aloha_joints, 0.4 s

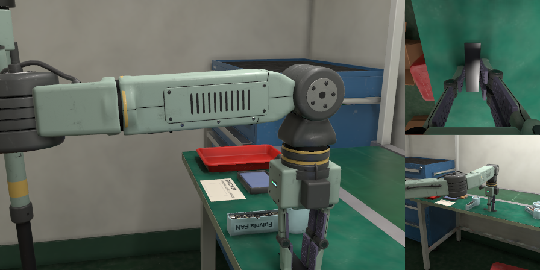R joints 24 96 -90 71 -84 92 -88, 836 127 768, 0 0 -100, 70 71 0, 25. Torso joints 543. Camera 1022 -392 1088, -55 80 -24, 83 56 0
[0.418, 1.674, -1.570, 1.243, -1.474, 1.606, -1.533, 0.21, 0.543]

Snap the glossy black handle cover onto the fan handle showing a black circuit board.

[0.419, 1.673, -1.570, 1.245, -1.474, 1.604, -1.532, 0.15, 0.542]
